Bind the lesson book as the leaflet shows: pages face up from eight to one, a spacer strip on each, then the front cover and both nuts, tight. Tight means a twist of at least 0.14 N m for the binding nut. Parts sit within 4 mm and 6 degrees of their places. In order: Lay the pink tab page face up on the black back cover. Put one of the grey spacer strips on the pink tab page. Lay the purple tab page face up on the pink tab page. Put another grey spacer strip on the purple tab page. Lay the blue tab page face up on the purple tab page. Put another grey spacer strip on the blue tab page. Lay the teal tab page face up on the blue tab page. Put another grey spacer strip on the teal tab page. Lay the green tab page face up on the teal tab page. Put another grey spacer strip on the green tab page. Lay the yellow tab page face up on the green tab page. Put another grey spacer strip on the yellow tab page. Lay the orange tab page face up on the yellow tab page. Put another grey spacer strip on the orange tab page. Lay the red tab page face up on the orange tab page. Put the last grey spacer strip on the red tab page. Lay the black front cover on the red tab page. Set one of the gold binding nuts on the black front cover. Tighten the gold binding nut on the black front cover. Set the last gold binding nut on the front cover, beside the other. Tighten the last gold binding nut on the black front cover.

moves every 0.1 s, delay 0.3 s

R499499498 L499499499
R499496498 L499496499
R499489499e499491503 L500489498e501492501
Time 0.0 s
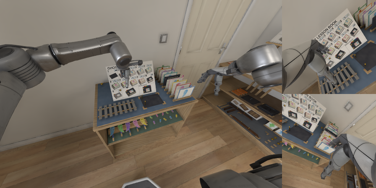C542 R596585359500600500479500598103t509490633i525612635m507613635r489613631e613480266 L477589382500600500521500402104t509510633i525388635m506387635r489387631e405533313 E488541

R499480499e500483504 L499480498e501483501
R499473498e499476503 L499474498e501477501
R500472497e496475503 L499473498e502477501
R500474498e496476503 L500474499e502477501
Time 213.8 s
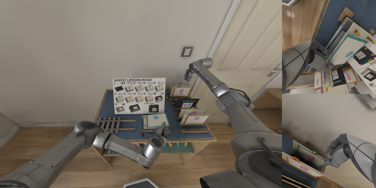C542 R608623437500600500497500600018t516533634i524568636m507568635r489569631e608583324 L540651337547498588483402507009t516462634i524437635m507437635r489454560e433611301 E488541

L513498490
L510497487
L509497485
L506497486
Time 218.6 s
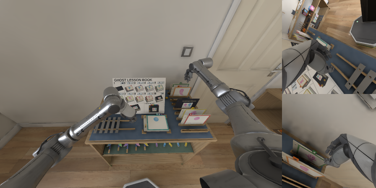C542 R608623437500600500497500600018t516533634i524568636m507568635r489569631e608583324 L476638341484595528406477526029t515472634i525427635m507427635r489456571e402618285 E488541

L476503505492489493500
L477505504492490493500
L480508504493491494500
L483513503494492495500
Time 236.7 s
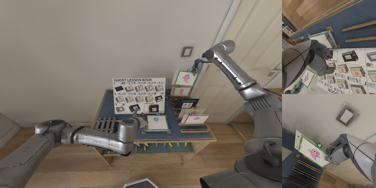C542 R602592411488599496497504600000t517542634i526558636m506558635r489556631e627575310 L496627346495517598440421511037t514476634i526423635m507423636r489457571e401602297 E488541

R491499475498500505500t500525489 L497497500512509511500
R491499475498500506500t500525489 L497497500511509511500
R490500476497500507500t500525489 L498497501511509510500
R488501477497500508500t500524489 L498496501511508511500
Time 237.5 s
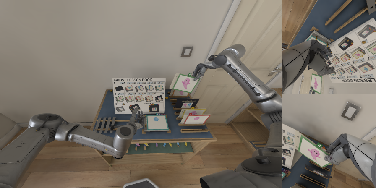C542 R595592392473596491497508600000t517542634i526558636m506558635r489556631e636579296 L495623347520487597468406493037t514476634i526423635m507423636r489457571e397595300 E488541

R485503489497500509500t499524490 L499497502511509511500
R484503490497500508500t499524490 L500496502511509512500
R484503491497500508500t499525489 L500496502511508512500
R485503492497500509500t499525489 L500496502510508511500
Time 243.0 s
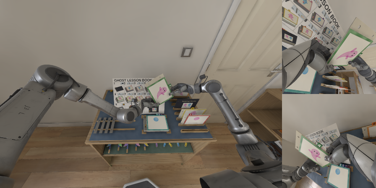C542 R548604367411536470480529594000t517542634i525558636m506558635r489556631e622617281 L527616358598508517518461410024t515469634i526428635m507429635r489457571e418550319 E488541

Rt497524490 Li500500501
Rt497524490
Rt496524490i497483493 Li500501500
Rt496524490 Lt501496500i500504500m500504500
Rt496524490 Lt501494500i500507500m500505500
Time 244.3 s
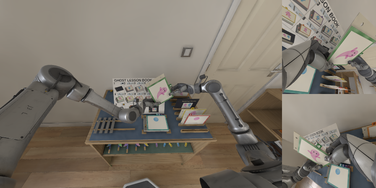C542 R548604367411536470480529594000t517541634i526557636m506557635r489556631e622617281 L529617359598508517518461410004t517460635i526441636m507439636r489457571e420551319 E488541

Rt497525489 Lt502481493i498509496m499506495r500500497
Rt497525489 Lt502481493i498510496m499508496r500500497
Rt497525489 Lt502481493r500500497
Rt498513496i497492497m500499500r500498499 Lt501482493r500500497
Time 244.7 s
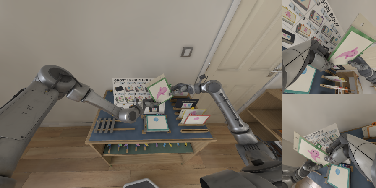C542 R548604367411536470480529594000t517541634i526557636m506557635r489556631e622617281 L529617359598508517519461410001t517459635i525442636m507441636r489457571e420551319 E488541

Rt500500501i500499500m500499500r500500501 Lt501482493r500500497
R499499499t500499500i500501500m500501500r500501500 Lt501482493i497510496m500508496r500499497
Lt501482493r500499497
Rt500500499i500501500m500502500r500502499 Lt501482493r500499497
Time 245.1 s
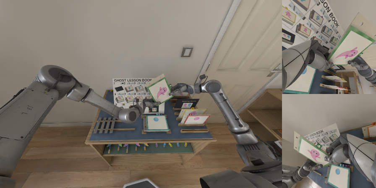C542 R548604367411536470480529594001t517541634i526557636m506558635r489556631e622617281 L529617359598508517519462410000t517458634i526443636m506441635r489457566e420551319 E488541

Rm500502500r500502500 Lt501482493i498511496
Rt499496500i500505500m500505500r500505500 Lt501482493r500499498
Rt499492499i500511499m500508500r500509500 Lt501482493
Rt499491499i499512499m500509500r500509500 Lt501482493r500498499
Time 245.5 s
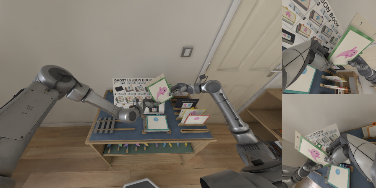C542 R548604368411536470480529594004t517539635i526559636m506559635r489557631e622617281 L529617359598508517519461410000t517458634i525442636m507442635r489455562e420551319 E488541

Rt499495500i499507500m500507500r500508501 Lt501482493
Ri499502500 Lt501482493
Lt501482493
Rt500501500r500501500 Lt501482493
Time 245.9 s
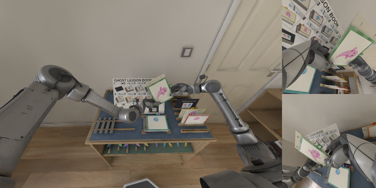C542 R548604368411536470480529594020t516532634i526569635m506567635r489566631e622617281 L529617359598508517519461410000t517458634i526443636m507442635r489454560e420551319 E488541

Lt501482493
Lt501482493
Lt501482493
Lt501482493
R501498499 L498500498t501482493
R503496500 L495501498t501482493
R507495501 L493503497500500499500t501482493
R510494502 L493504496498499498500t501482493
R513493503 L497504495496497497500t501482493
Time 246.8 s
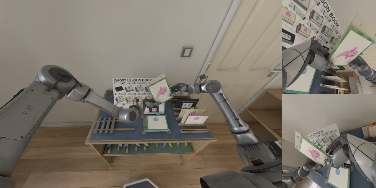C542 R548604368411536470480529594024t515531634i525571635m506571635r489571632e622617281 L529617359598508517518461410000t517458634i526443636m507442635r489453560e420551319 E488541

R517491504500500499500 L501502494495496495500t501482493
R522491504501500498500 L504502492494495494500t501482493
R526491502502500495500 L505502491492494493500t501482493
R525493499503500492500 L506502490491493493500t501482493
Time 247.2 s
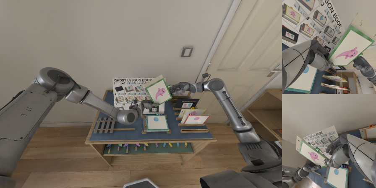C542 R552603369411536470480529594024t515531634i525571635m506571635r489571632e624615281 L527618358598507518519459411000t517458634i526443636m507442635r489453560e418553319 E488541

R523495495504500489500 L507503490490492492500t501482493e507513501
R520499493504500487500t500503500i500497500m500497500r500498500 L507503489490492491500t500482493
R520499492505500486500t500506499m500499500 L507503489489491490500t500482493
R520498492505500485500t500501500i500499500 L508502488489491490500t500482493
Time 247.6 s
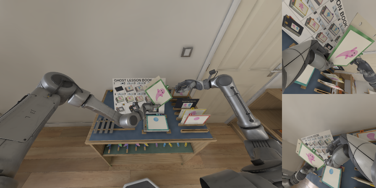C542 R561600370413540471482528594024t515531634i525571635m506571635r489571632e628609281 L528619356597500525521449417000t517458634i526442636m507442635r489453560e419558319 E488541

R520499491505499485500t500502500i500499500m500499500r500499500 L508503488488491489500t500482493
R520500491505499485500t501509497i499494498m500496499 L508503488488491490500t500482493
R520500491505499486500t499500500i500499500m500500501 L509503488488491490500t500482493
R520500491504500486500m500500501 L509503488489491490500t500482493
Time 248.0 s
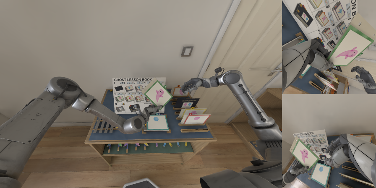C542 R571599368422557475487525596018t516534634i525568635m506569635r489569632e634602278 L531619353593493537523434428000t517458634i526442636m507442635r489453560e421563319 E488541

R520500491504500486500m500501500 L508503489489491490500t500482493
R520500491505500485500 L508503488488491490500t500482493
R519500491505499485500 L508503488488491490500t500482493
R519499492505499485500 L509502488489491490500t500482494
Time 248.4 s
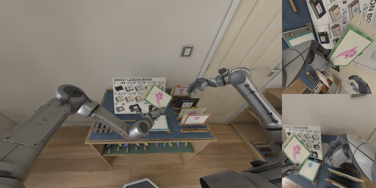C542 R581600365437575479492520598015t516536634i525567635m506568636r489569632e639596274 L535621349585487551520418446000t517458634i526442636m507442635r489453560e424572318 E488541

R520500492504500486500 L509502489489491490500t500482494
R519501491504500486500e504494490 L509502489488491490500t500482493
R519503491505499486500 L509502489488491490500t500482493m499507497
R518505492505499485500 L508503489489491490500t500482493
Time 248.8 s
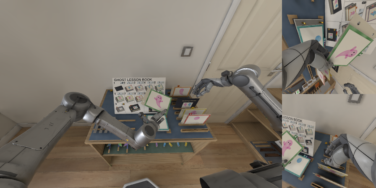C542 R590601363454588485495515599017t516534634i525567635m506568635r489568632e643591270 L538622345575485564514408463000t517458634i526442636m507442635r489453560e427580316 E488541

R517509494505500485500 L508504490489491490500t500483493
R514512495504500486500 L507506491489492491500t500483493
R512515496504500488500 L506510493490493491500t500483493
R510518497503500489500 L504512494491493492500t500482493
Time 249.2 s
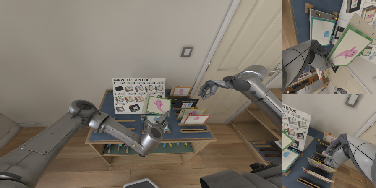C542 R600604360473596491497509600017t516534634i525567635m506568635r489568632e645590265 L542625342564487575504402480000t517458634i526442636m507442635r489453560e432590314 E488541

R509520498503500490500 L502514496492493493500t500482493
R507520499503499491500 L500515497493494494500t500482493
R505520499502499493500 L500516498494496495500t500483493
R503518499502500496500 L500514498495497495500t500483493
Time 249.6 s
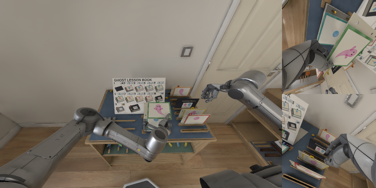C542 R606611359490599496498504600017t516534634i525567635m506568635r489568632e645590260 L544629340554491584492400494000t517458634i526442636m506442635r489453560e435598310 E488541

R501515498 L500512498496497496500t500483494
R500511498 L500509498497497497500t500483494
R499508498 L500506498497498498500t500483494
R499505498 Lt500482494
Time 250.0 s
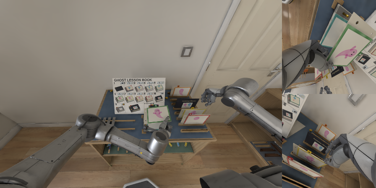C542 R609619360500600499497501600017t516534634i525567635m506568635r489568632e644593257 L544635339548495588484401503000t517458634i526442636m506442635r489453560e435605306 E488541

R499502499 L499501499t500482494m500506497
Lt500482493
Lt499483493
Lt499483493i497512495
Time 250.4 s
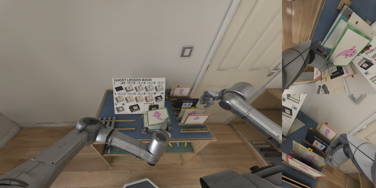C542 R609623359500600500498500600017t516534634i525567635m506568635r489568632e644596256 L544639339545497589481402506000t517458634i526442636m506442635r489453560e436607304 E488541

Lt499483493
L499501499500500501500t499483494
L499503499500500502500t499482494
L499504499500501503500t499482494
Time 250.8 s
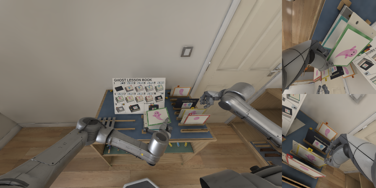C542 R609624360500600500498500600017t516534634i525567635m506568635r489568632e644596256 L544639339545497589481402506000t517458634i526442636m507442635r489453560e436607304 E488541

L499504499500501503500t499482494
L499504499500501503500t499482493
L499504498500500503500t499482493
L499503498500500502500t499482493
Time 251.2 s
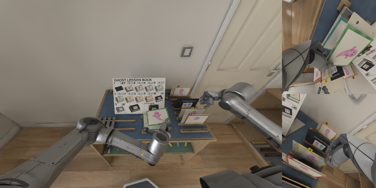C542 R609624360500600500498500600017t516534634i525567635m506568635r489568632e644596256 L544640339545498589484402507000t517458634i526442636m507442635r489453560e436607304 E488541

L499503499t499483493
L499503499t499483493
Lt499483494
Lt499483494
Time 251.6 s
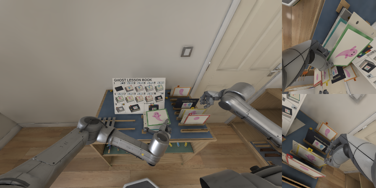C542 R609623360500600500498500600017t516534634i525567635m506568635r489568632e644596256 L544642339546500589487401507000t517458634i526442636m507442635r489453560e437607305 E488541

L500499499t499483494
Lt499482494
Lt499482494
Lt499482494
